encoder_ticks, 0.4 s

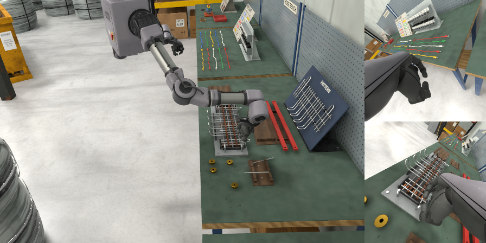R joints 6 49 69 82 -90 -88, 349 -536 88, -15 -2 -99, 29 95 -7, 5, tips 16 32 108, 22 60 109, 5 44 75, -11 40 66, -27 38 59. L joints -11 34 119 8 -77 46, 419 439 192, 0 0 -100, -86 -50 0, 2, tips 15 -34 108, 22 -59 109, 5 -43 74, -11 -40 66, -27 -38 60. Torso joints 637. Base. Camera -319 -1577 955, 29 80 -52, 92 -38 -7
2121,2605,2834,2987,1029,1047,5,16,32,108,22,60,109,5,44,75,-11,40,66,-27,38,59,1919,2435,3408,2137,1169,2577,2,15,-34,108,22,-59,109,5,-43,74,-11,-40,66,-27,-38,60,637,0,0,2048

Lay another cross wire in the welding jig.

2123,2604,2834,2986,1030,1047,5,16,32,109,22,60,109,5,44,75,-11,40,66,-27,38,59,1922,2434,3405,2136,1168,2575,2,15,-34,108,22,-59,109,5,-43,74,-11,-41,65,-27,-38,60,637,-37,-98,2117
